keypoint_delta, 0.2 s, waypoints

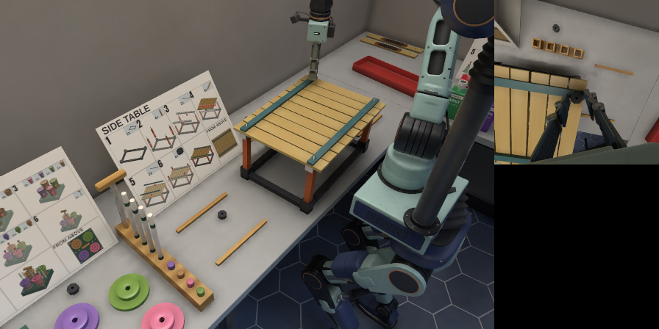R 226 649 1195, 1 100 -1, 24 0 97, 34. Base. Camera 880, 0 67 74, 100 0 0

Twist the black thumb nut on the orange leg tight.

R501500499524500497472500506
